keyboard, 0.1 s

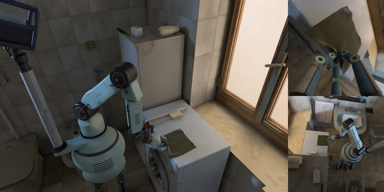R 72 916 785, 64 71 28, 67 -34 -66, 0, tips 0 -4 148, 9 6 148, -5 5 149. Camera 940, -4 56 83, 100 6 0

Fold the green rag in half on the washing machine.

> z22
